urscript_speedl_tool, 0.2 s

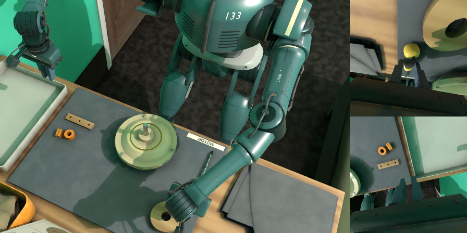R -351 919 750, 0 100 0, -90 0 43, 15. L 98 1053 423, 24 84 48, -89 -1 46, 26. Base. Camera 1104, 3 83 55, 100 -4 0

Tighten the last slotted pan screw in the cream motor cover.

speedl(in_tool([0.000, 0.000, 0.000, 0.00, 0.00, 0.00]), a=5) # right
rq_move(221) # right
speedl(in_tool([-0.006, 0.002, -0.009, -0.02, -0.01, 0.00]), a=5) # left
rq_move(200) # left
set_base([0.000, 0.000, 0.00])
